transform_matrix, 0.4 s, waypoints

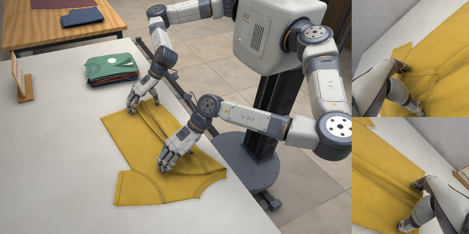R 566 -58 18, 3 1 -100, 100 8 3, 96, tips 15 -8 123, 21 104 125, 4 107 126, -12 107 122, -28 103 103. L 565 237 19, 4 1 -100, -100 -8 -4, 96, tips 15 13 123, 21 -105 124, 4 -106 125, -13 -107 121, -28 -104 102. Base. Camera 795 717 685, -32 -67 -67, -90 43 0
right matrix: -0.077 0.997 0.031 0.566 0.997 0.077 0.005 -0.058 0.003 0.032 -0.999 0.018; gripper: 0.096; thumb: 0.015 -0.008 0.123; index: 0.021 0.104 0.125; middle: 0.004 0.107 0.126; ring: -0.012 0.107 0.122; little: -0.028 0.103 0.103
left matrix: 0.076 -0.996 0.041 0.565 -0.997 -0.076 0.005 0.237 -0.002 -0.041 -0.999 0.019; gripper: 0.096; thumb: 0.015 0.013 0.123; index: 0.021 -0.105 0.124; middle: 0.004 -0.106 0.125; ring: -0.013 -0.107 0.121; little: -0.028 -0.104 0.102
base: 0.000 0.000 0.000

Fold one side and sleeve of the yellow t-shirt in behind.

right matrix: -0.077 0.994 0.074 0.564 0.997 0.077 0.004 -0.058 -0.002 0.074 -0.997 0.020; thumb: 0.015 -0.009 0.123; index: 0.021 0.106 0.125; middle: 0.004 0.107 0.125; ring: -0.012 0.106 0.122; little: -0.028 0.104 0.102
left matrix: 0.076 -0.994 0.080 0.562 -0.997 -0.076 0.006 0.237 0.000 -0.080 -0.997 0.020; thumb: 0.015 0.012 0.123; index: 0.021 -0.105 0.125; middle: 0.004 -0.107 0.125; ring: -0.012 -0.106 0.122
